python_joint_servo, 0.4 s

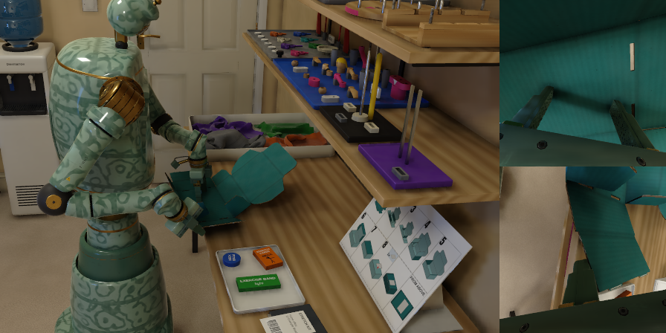R joints -37 16 9 133 53 -63 77, 281 -254 788, 56 31 -77, 68 36 64, 0. L joints 30 18 -67 110 65 -120 94, 320 41 756, 9 -3 -100, 30 95 0, 80. Torso joints 332. Base. Camera 117 -1636 1689, 20 88 -43, 98 -20 4
right.servo_j([-0.647, 0.280, 0.156, 2.328, 0.933, -1.102, 1.348])
right.gripper.move(0.000)
left.servo_j([0.519, 0.317, -1.162, 1.912, 1.137, -2.102, 1.635])
left.gripper.move(0.080)
torso.move(0.332)
base.move(0.000, 0.000, 0.000)

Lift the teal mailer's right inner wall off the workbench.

right.servo_j([-0.561, 0.634, 0.121, 2.385, 1.334, -1.221, 1.224])
left.servo_j([0.515, 0.319, -1.168, 1.900, 1.128, -2.084, 1.618])
